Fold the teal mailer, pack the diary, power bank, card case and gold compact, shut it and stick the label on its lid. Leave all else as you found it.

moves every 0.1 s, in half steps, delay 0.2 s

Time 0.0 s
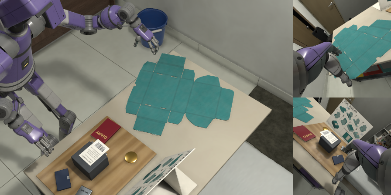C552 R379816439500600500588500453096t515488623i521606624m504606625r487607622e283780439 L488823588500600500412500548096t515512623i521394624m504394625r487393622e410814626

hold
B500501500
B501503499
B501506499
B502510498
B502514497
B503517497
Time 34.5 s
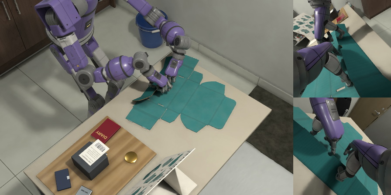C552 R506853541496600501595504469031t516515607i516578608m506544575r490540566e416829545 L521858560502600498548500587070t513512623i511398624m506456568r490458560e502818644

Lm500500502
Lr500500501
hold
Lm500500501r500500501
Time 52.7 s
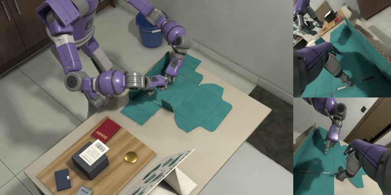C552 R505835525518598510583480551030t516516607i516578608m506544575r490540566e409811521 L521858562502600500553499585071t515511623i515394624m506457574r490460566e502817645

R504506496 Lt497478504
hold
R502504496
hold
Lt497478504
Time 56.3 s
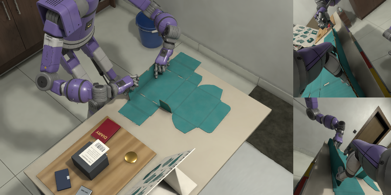C552 R475844538546583532568444548030t516516607i516578608m506544575r490540566e370825534 L510857580509599493559500581069t515511624i516396624m506457574r490460566e497822668

R556496499
R562496517 Lt507499500
R561500537
R553506556
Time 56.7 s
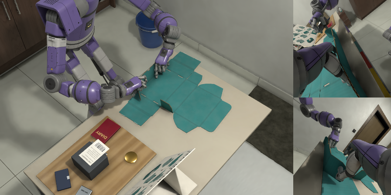C552 R486843538546583532568444548030t516516607i516578608m506544575r490540566e382826533 L510857580509599493558500581070t516511623i515397625m506457574r490460566e497822668

R532506570
R504502578
R489500567t501500500 Lt506498501
R491500535 Lt506497501
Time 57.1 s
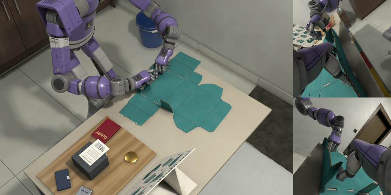C552 R493844552546583531568445548030t515516607i516578608m506544575r490540566e386829537 L510857580509599493559500581070t516511623i515397625m506457574r490460566e497822668

R502494498
R515480465
R522464446 Lt506496501
R515454439 Lt505496501
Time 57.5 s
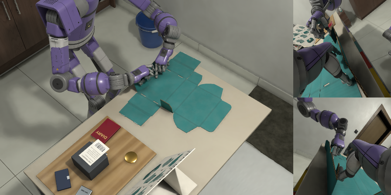C552 R493842553546583531568444548030t516516607i516578608m506544575r490540566e386829536 L510857580509599493558500581070t516511623i515397624m506457574r490460566e497822668

R508456447 Lt505495501
R504476472
hold
Lt505495501
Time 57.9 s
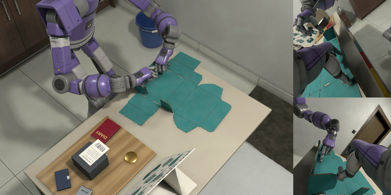C552 R495834543546583532568444548030t516516607i516578608m506544575r490540566e390825531 L510857580509599493558500581070t516511623i515396624m506457574r490460566e497822668

Lt504495501
Li502502501
hold
hold
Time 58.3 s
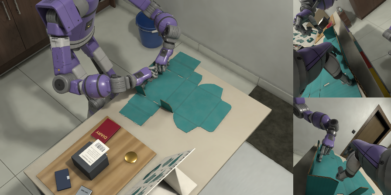C552 R495834543546583532568444548030t516516607i516578608m506544575r490540566e390825531 L510857580509599494558500581069t516511623i515396624m506457574r490460566e497822668

R484494475493496511500 L505498486502500504500
R468490448486492521500 L511482467505498508500i502503501
R462494433482492524500 L520488444507496511500t501498500
R462506431484492523500 L523506438509494515500t497502500i499499499
R460520425484494521500 L516526455t496503500i498498499
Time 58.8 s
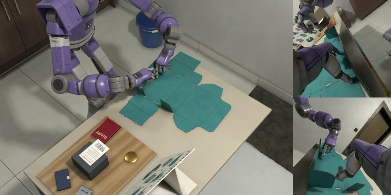C552 R492833538539588528570452553030t516516607i516578608m506544575r490540566e389821526 L512856577507600495558500582064t519507624i517398625m506457574r490460566e499822663

R458530423484496519500 L508538479
R458534425486498519500 L504534498t496500500i499499500
R462538423486498519500 L502534504502500500500t494497501
R470546428485498517500 Lt493497501
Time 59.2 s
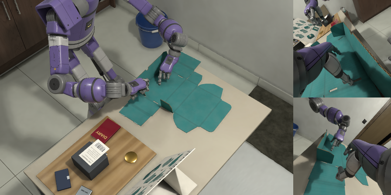C552 R481838520522596517574473561030t516516607i516578608m506544575r490540566e388812518 L514857567500600499556501583070t520512623i516397625m506457574r490460566e500820651

R477552440487498515500 Li499499499
R483564459489498515500 Lt491496500i498498499
R488568473491500513500
R495548484 Lt490495501
